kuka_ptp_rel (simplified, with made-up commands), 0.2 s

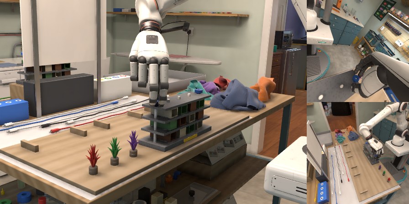R joints -8 23 90 -3 107 -163, 521 172 1012, 0 1 -100, -64 77 0, 34, tips 21 39 177, 34 94 178, 9 94 178, -14 57 94, -31 55 84. Torso joints 499. Base. Camera -74 975 1233, 59 -78 -23, -79 -61 3

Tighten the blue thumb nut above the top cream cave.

PTP_REL {A1 0.53, A2 0.98, A3 -0.35, A4 0.47, A5 1.36, A6 -1.41}
GRIP(34.2)
